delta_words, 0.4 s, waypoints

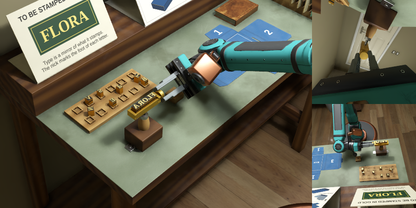R 45 933 1009, -69 0 -72, 59 57 -57, 23. Base. Camera 1059, 2 69 72, 100 -3 0

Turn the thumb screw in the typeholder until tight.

R right 0 tipnear 39 tipright 40 close 6 B500500500
